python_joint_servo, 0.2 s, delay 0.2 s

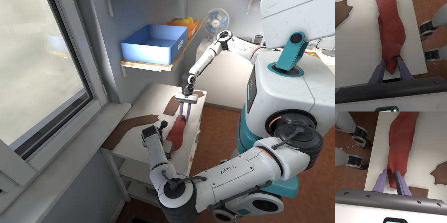R joints 96 45 -125 104 -79 45 -43, 427 -161 815, -1 31 -95, 100 5 0, 30. L joints 77 42 -99 95 -87 58 -42, 462 120 812, -2 -34 -94, -100 3 1, 40. Torso joints 378. Base. Camera 254 578 1545, 27 -70 -66, -94 -34 -2
right.servo_j([1.677, 0.793, -2.183, 1.823, -1.386, 0.780, -0.749])
right.gripper.move(0.030)
left.servo_j([1.348, 0.725, -1.733, 1.651, -1.523, 1.015, -0.728])
left.gripper.move(0.040)
torso.move(0.378)
base.move(0.000, 0.000, 0.000)

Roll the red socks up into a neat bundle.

right.servo_j([1.731, 0.845, -2.145, 1.855, -1.333, 0.844, -0.782])
right.gripper.move(0.065)
left.servo_j([1.404, 0.765, -1.696, 1.705, -1.478, 1.077, -0.717])
left.gripper.move(0.071)
